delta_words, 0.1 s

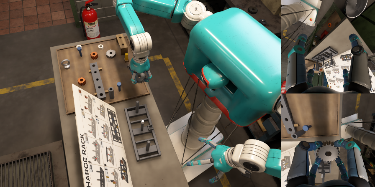R 23 840 616, 0 100 0, 86 0 -52, 47, tips 0 -28 122, 29 0 122, 0 32 123, -31 0 123. L 263 815 235, -34 92 20, 20 28 -94, 126, tips 0 73 123, 73 0 123, 0 -73 123, -73 0 123. Camera 1005, 3 85 53, 100 -3 0

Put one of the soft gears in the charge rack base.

R right 11 up 10 near 44 tipaway 0 close 15t500521491i471502485m499467484r533502484 L right 0
